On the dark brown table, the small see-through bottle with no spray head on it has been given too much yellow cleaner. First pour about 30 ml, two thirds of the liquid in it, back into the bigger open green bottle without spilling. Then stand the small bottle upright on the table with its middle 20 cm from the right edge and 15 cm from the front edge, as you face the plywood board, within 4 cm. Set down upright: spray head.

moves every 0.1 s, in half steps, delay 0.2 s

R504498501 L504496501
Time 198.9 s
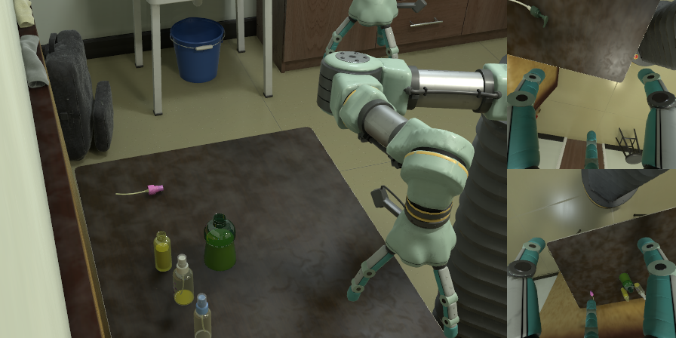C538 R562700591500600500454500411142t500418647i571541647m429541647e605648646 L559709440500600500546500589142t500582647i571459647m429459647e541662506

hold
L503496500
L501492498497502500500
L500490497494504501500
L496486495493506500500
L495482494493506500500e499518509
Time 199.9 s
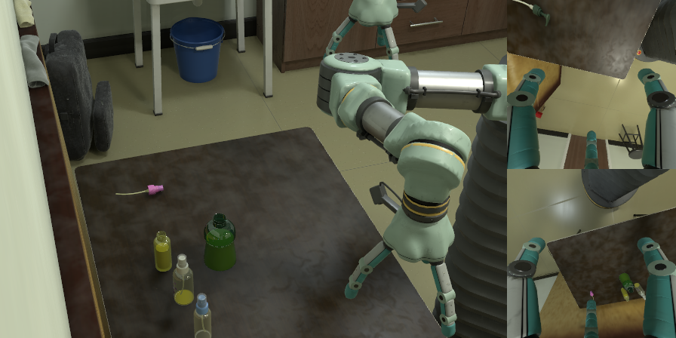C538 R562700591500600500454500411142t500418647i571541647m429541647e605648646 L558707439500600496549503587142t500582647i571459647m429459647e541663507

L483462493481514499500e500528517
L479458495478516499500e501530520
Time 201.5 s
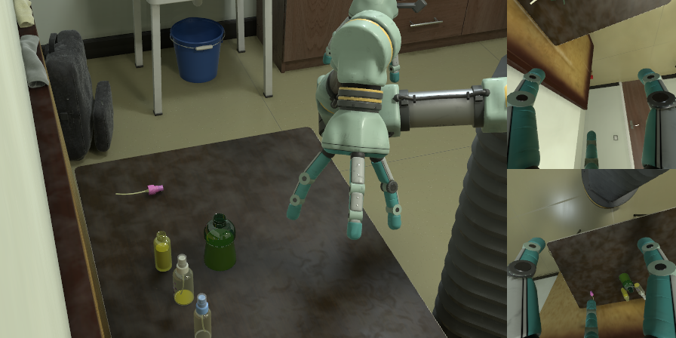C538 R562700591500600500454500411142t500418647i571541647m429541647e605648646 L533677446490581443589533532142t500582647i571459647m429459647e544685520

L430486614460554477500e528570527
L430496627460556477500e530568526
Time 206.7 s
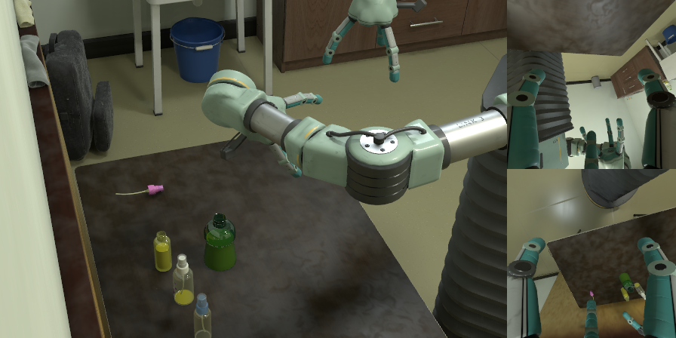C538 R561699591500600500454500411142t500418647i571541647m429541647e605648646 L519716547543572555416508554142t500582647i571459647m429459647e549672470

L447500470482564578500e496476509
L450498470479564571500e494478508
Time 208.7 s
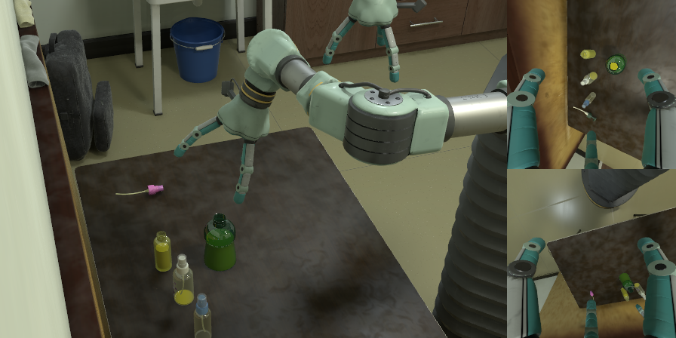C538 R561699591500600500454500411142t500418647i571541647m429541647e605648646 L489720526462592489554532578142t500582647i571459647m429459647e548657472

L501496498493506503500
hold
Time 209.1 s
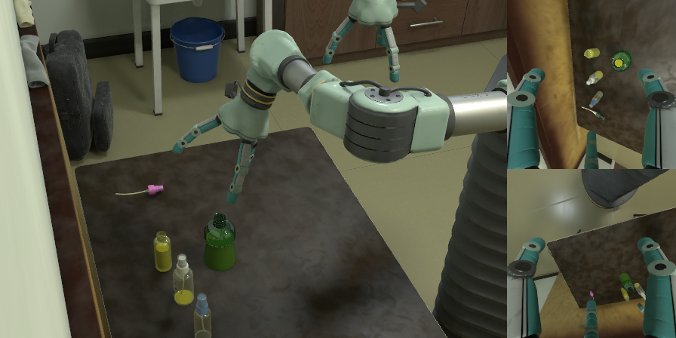C538 R561699591500600500454500411142t500418647i571541647m429541647e605648646 L488720525458590487559537572142t500582647i571459647m429459647e548656472

hold
hold
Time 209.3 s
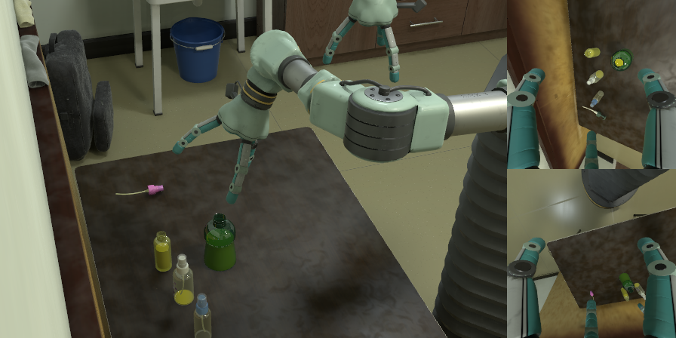C538 R561699591500600500454500411142t500418647i571541647m429541647e605648646 L488720525458590486559538571142t500582647i571459647m429459647e548656472

L503494502
L506492502
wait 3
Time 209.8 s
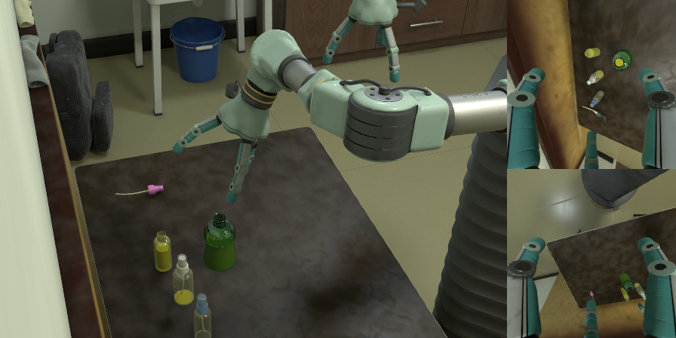C538 R561700591500600500454500411142t500418647i571541647m429541647e605648646 L488719525458590486559538571142t500582647i571459647m429459647e548656472

R506498502 L502498501t500499500i499500500m501500500
R514498505 L494508501t500491500i492505500m508505500
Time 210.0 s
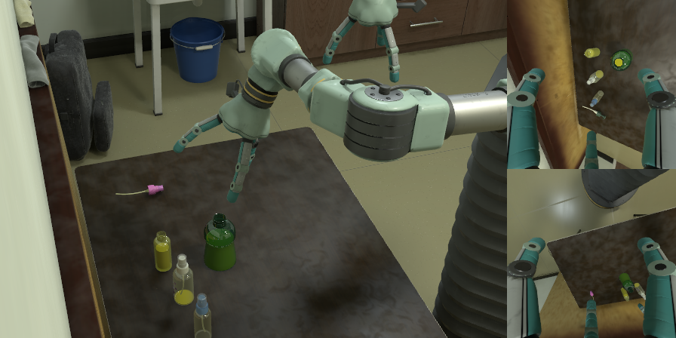C538 R562699591500600500454500411142t500418647i571541647m429541647e605648646 L488719525458590486559538571142t500582647i571459647m429459647e548656472

R525498510 L482522502t500488500i490506500m510506500
R537498514 L459546506t500489500i490506500m510506500
R545500517 L440570509t500492500i491505500m509505500
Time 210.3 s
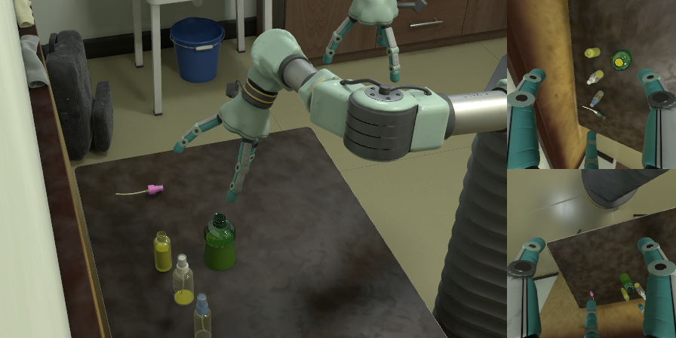C538 R562700592500600500454500411142t500418647i571541647m429541647e605648646 L488719525458590486559538571142t500579647i568460647m432460647e548656472

R548500519 L422590511t500494500i490505500m510506500
R549500520 L413602510t500495500i490505500m510505500
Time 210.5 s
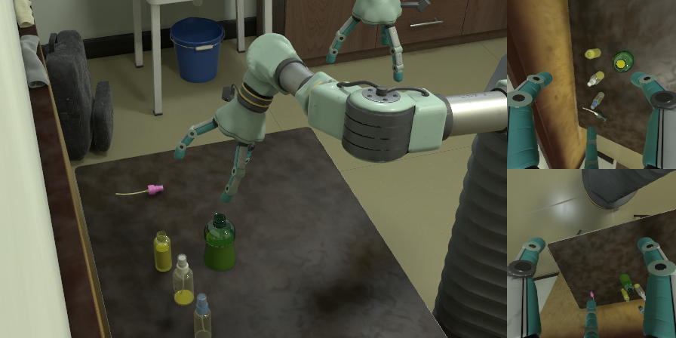C538 R564700592500600500454500411142t500418647i571541647m429541647e606648648 L485722525458590486559538571124t500570647i561465647m439465647e547658474

R551498521 L408608509t500495500i491506500m509505500
R554498521 L412610511t500493500i491506500m510506500
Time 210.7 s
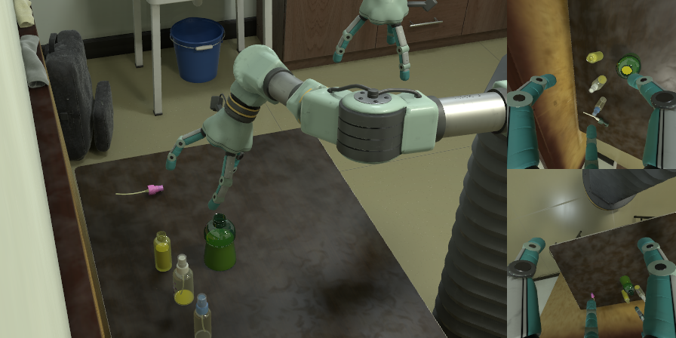C538 R568700594500600500454500411142t500418647i571541647m429541647e608649651 L479729526458590486559538571113t500566647i555468647m445468647e545662478

R552496520 L429608511t500492500i490506500m510506500
R552496517 L448598512t500492500i490506500m510506500
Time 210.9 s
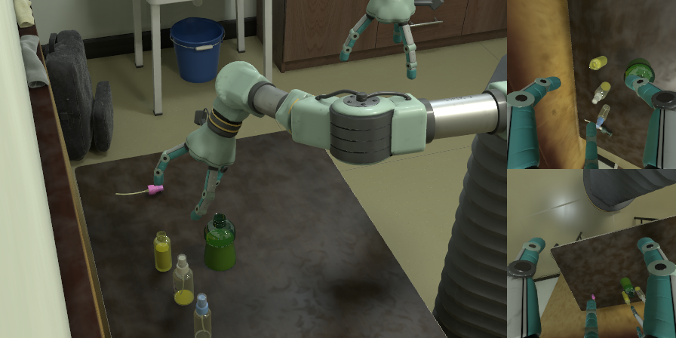C538 R572700595500600500454500411142t500418647i571541647m429541647e610649654 L471738527459590486559538571102t500563647i550471647m450471647e543668485

R546496515 L471576507t500492500i490506500m510506500
R540496513 L488550504t500492500i496502500m504503500
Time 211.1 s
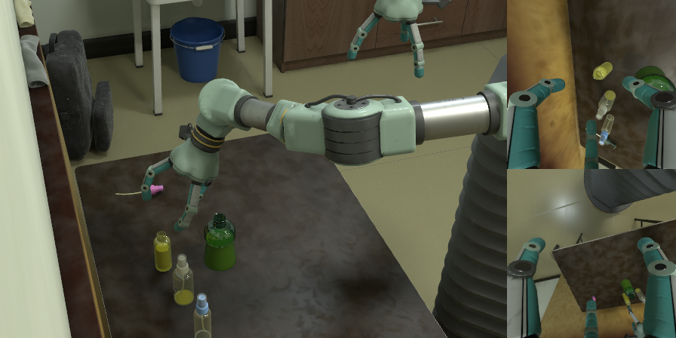C538 R576700597500600500454500411142t500418647i571541647m429541647e612650657 L464748528459590486559538571090t500558647i544475647m456475647e542675493

R528498510 L499526502t500492500i495503500m504503500
R517498504 Lt500489500
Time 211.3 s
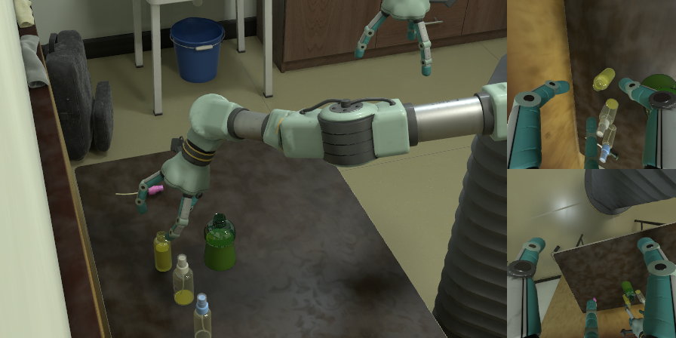C538 R579700598500600500454500411142t500418647i571541647m429541647e613650659 L461755529459590486559538571078t500553647i538478647m462478647e542681499

Lt500497499i493504498m507504498
L504496501t500486496i480511493m521511493
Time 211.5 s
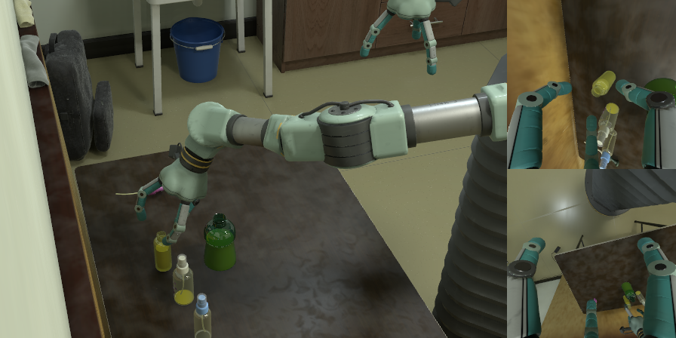C538 R582700599500600500454500411142t500418647i571541647m429541647e615650660 L460758529458590486559538571071t500548647i536479647m464480647e543683501

Lt500497499i497501499m503501499
Lt500498501i506497502m494496502
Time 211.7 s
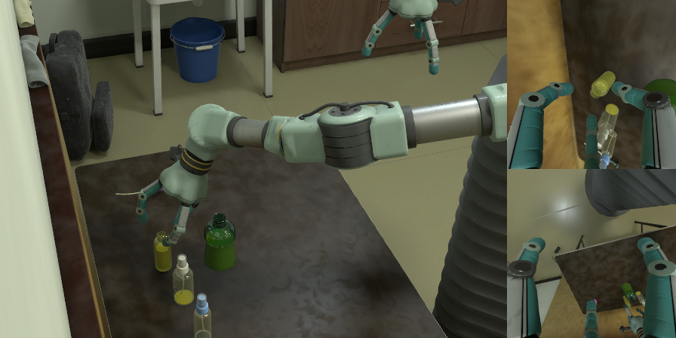C538 R582700599500600500454500411142t500418647i571541647m429541647e615650661 L460759529458590486559538571063t500542647i533481647m467481647e543683502

Lm489494503
hold
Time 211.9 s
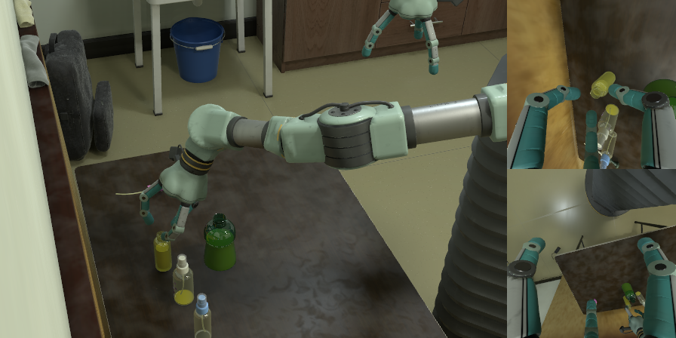C538 R582700599500600500454500411142t500418647i571541647m429541647e615650661 L460759529458590486559538571045t500537645i524486644m477486644e543683501

R507494500 L506494499
hold
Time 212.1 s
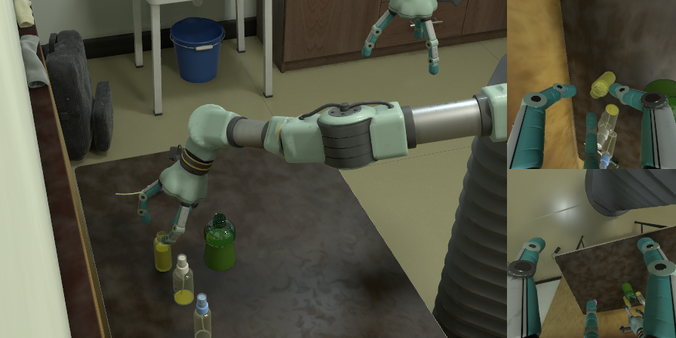C538 R582700600500600500454500411142t500418647i571541647m429541647e615650661 L460759529458590486559538571057t500539646i531482646m469482646e543683501

hold
L506494502
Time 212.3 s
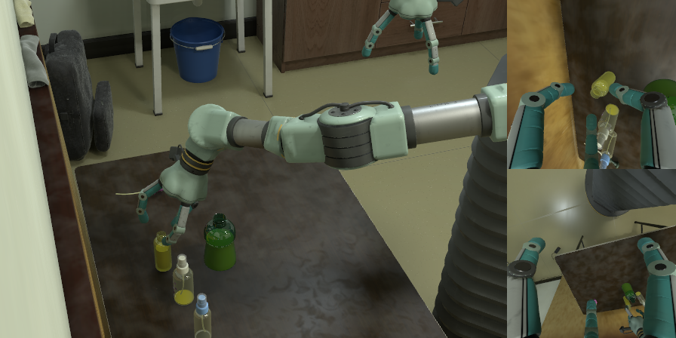C538 R582700599500600500454500411142t500418647i571541647m429541647e615650661 L460759529458590486559538571060t500539647i533481647m467481646e543683501

hold
hold
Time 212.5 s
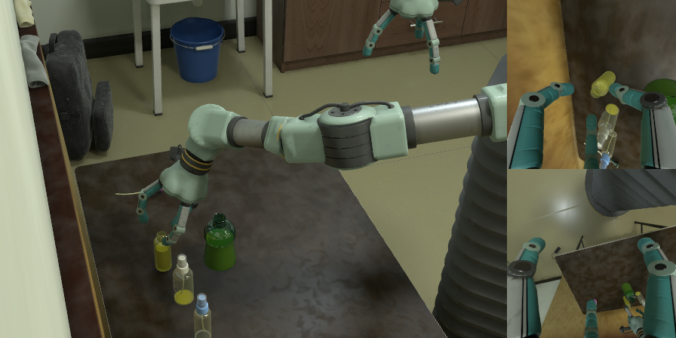C538 R583699599500600500454500411142t500418647i571541647m429541647e615650661 L460759529458590486559538571060t500539647i533481647m467481646e543683501

hold
L503506500
L502520501
L500544503
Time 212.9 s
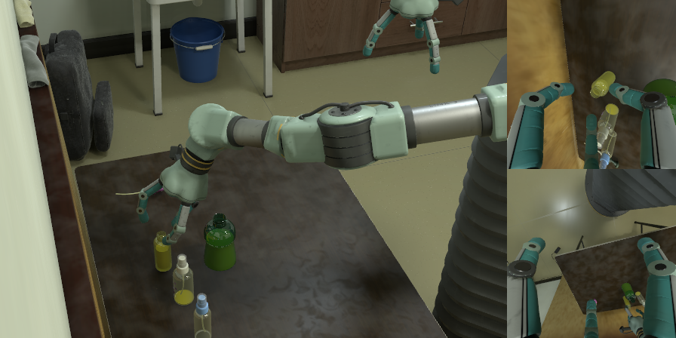C538 R583699599500600500454500411142t500418647i571541647m429541647e615650661 L460759529458590486559538571060t500539647i533481647m467481646e543683501

L502560504
L504566501
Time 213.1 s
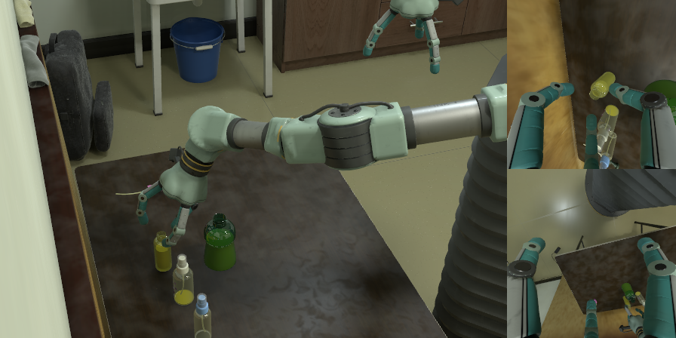C538 R583699599500600500454500411142t500418647i571541647m429541647e615650661 L460761529458590486559538571060t500539647i533481647m467481646e543684502

L506558499
L507538497
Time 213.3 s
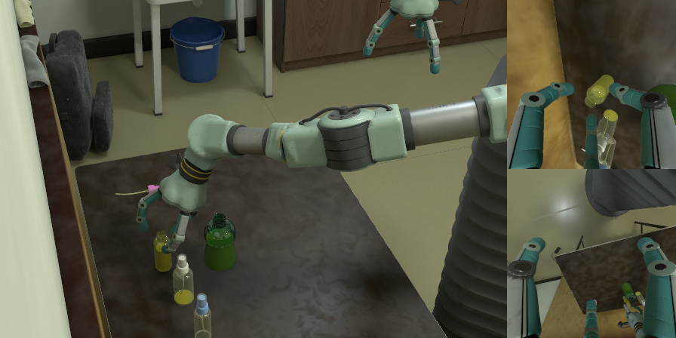C538 R583699599500600500454500411142t500418647i571541647m429541647e615650661 L459766529458590487559538571060t500539647i533481647m467481646e543688505

L508520499
L507506500
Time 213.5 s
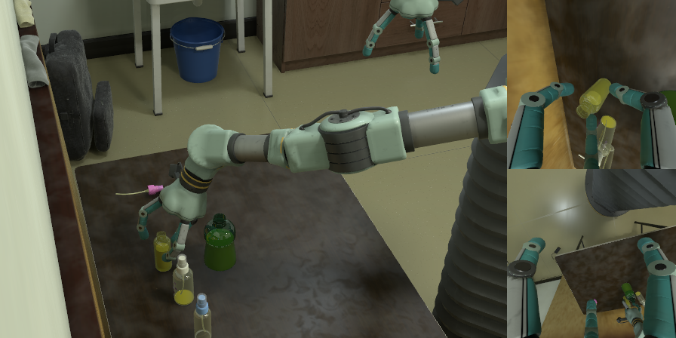C538 R583699600500600500454500411142t500418647i571541647m429541647e615650661 L459770529458590486559538571060t500539647i533481647m467481646e545692509

hold
L507496500
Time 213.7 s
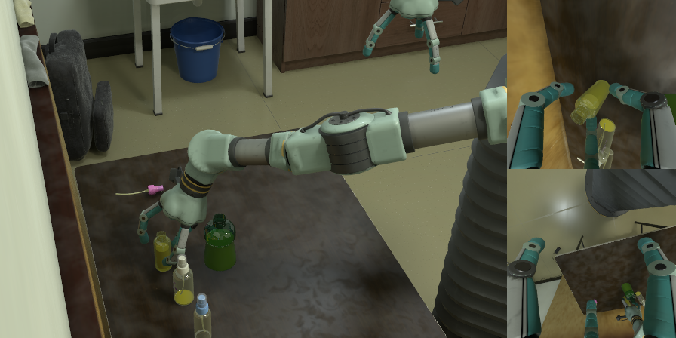C538 R583699600500600500454500411142t500418647i571541647m429541647e615650661 L459773529458590486559538571060t500539647i533481647m467481646e545694511

hold
hold
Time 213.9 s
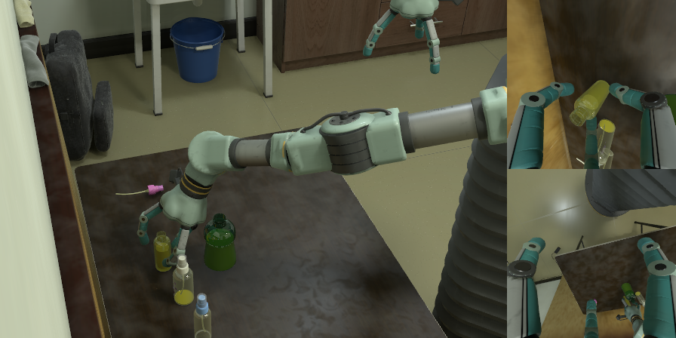C538 R583699599500600500454500411142t500418647i571541647m429541647e615650661 L459774529458590486559538571060t500539647i533481647m467481646e546694512

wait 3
L510492500
hold
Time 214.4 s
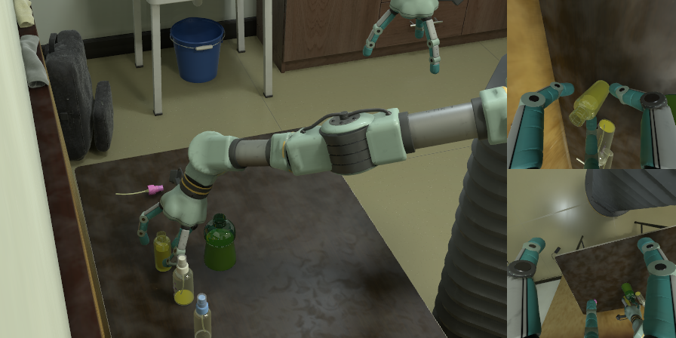C538 R583699599500600500454500411142t500418647i571541647m429541647e615650661 L459774529458590486559538571060t500539647i533481647m467481646e546694512

hold
hold
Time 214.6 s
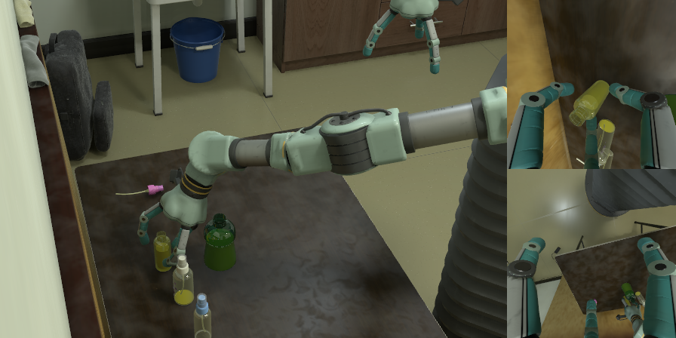C538 R583699599500600500454500411142t500418647i571541647m429541647e615650661 L459774529458590486559538571060t500539647i533481647m467481646e545694511

hold
hold
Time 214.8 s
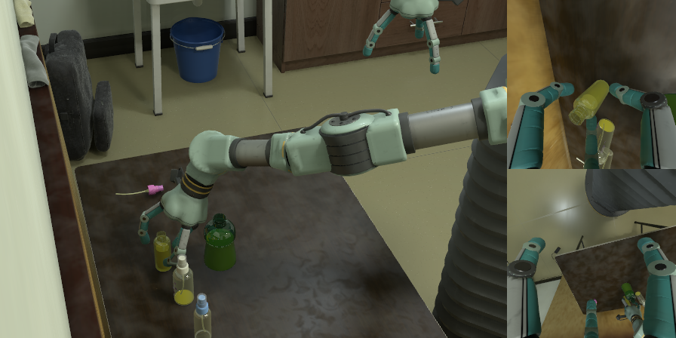C538 R583699599500600500454500411142t500418647i571541647m429541647e615650661 L460774529458590486559538571060t500539647i533481647m467481646e545694510

Lt500495500i495502500m504502500
hold
Lt500495500i495502500m504502500
Lt500495500i495503500m504502500
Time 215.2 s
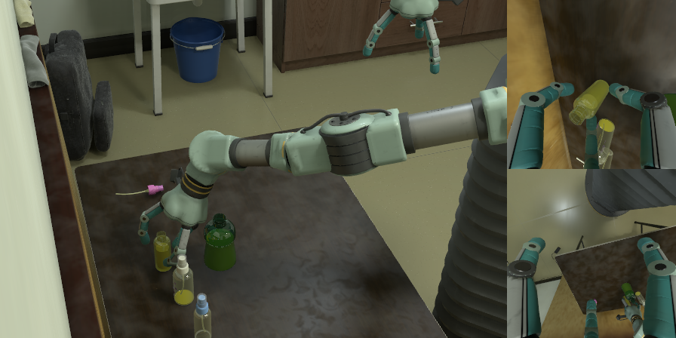C538 R583699599500600500454500411142t500418647i571541647m429541647e615650661 L460774529458590486559538571059t500537647i533482647m468481646e545694510

Lt500495500i495503500m504502500
Lt500495500i495503500m504502500
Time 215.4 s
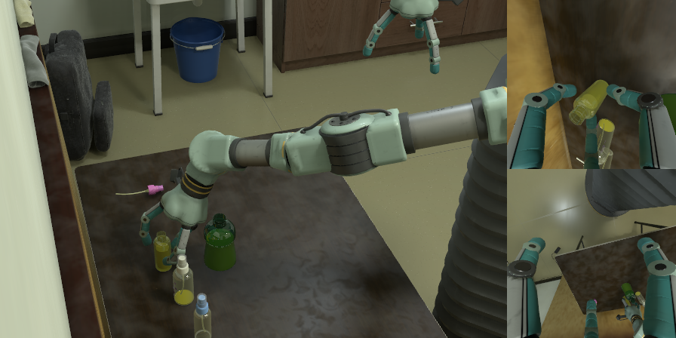C538 R583699599500600500454500411142t500418647i571541647m429541647e615650661 L460774529458590486559538571052t500534647i529483647m470483646e545694510

Lt500495500i495503500m504502500
Lt500495500i495503500m504502500
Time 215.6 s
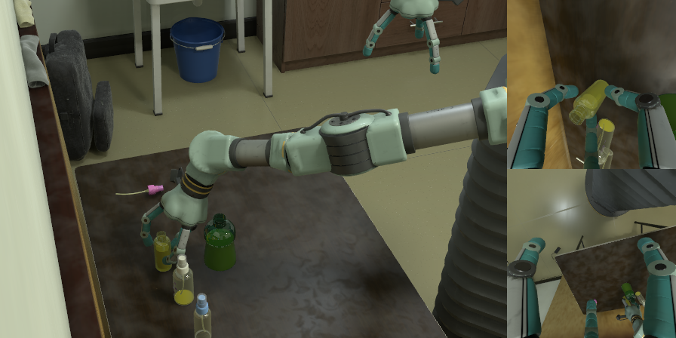C538 R583699599500600500454500411142t500418647i571541647m429541647e615650661 L460774529458590486559538571045t500530647i526485647m473484646e545694510

Lt500495500i495503500m504502500
Lt500495500i495503500m503502501
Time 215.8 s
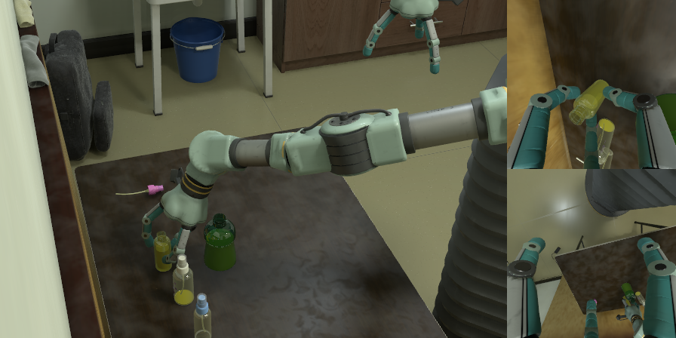C538 R583699599500600500454500411142t500418647i571541647m429541647e615650661 L460774529458590486559538571040t500527647i523486647m475485646e545694510

L507490500t500501500i500500499m503502501
L506478499t500497499i495503498m503502499
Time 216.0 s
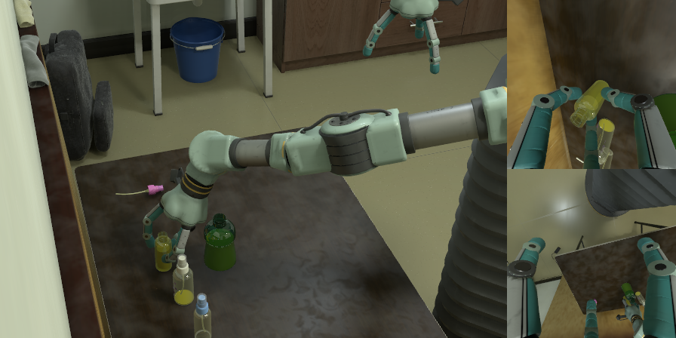C538 R583699599500600500454500411142t500418647i571541647m429541647e615650661 L460774529458590486559538571034t500525647i521488647m477486646e545694510

L506460499t500491496i489507494m510506495
L506440499t500489495i486508493m512507493
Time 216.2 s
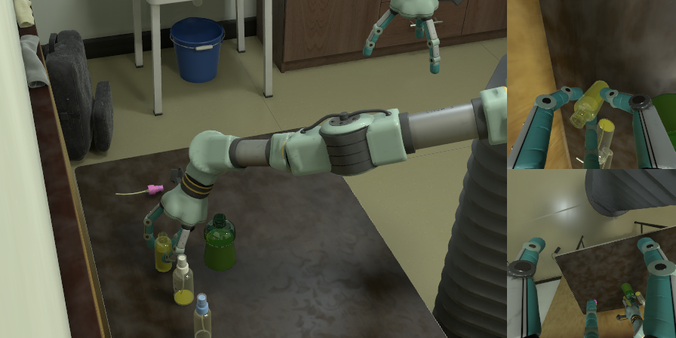C538 R583699599500600500454500411142t500418647i571541647m429541647e615650661 L460773529458590486559538571033t500524647i520488647m478487647e545694510

L506434502i487507494m512507494
L506440499t500491497i488506495
